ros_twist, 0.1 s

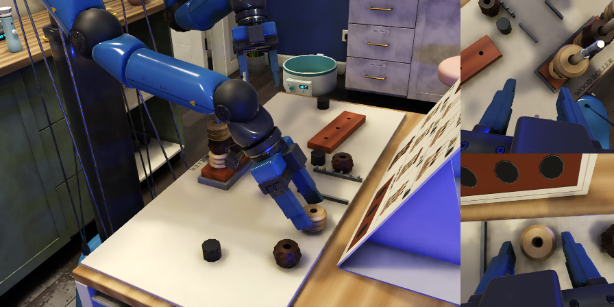R 724 -71 40, 50 21 -84, 38 -92 0, 62. L 452 113 147, 42 -27 -87, -61 -79 -4, 55. Base. Camera 1149 -620 559, -64 58 -50, 70 71 -7

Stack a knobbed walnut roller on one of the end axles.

right_twist: {linear: {x: -0.008, y: 0.003, z: -0.027}, angular: {x: -0.09, y: -0.01, z: -0.01}}
right_gripper: {position: 0.022}
left_twist: {linear: {x: 0.197, y: 0.069, z: -0.050}, angular: {x: 0.11, y: 0.09, z: -0.43}}
left_gripper: {position: 0.050}
cmd_vel: {linear: {x: 0.000, y: 0.000}, angular: {z: 0.00}}
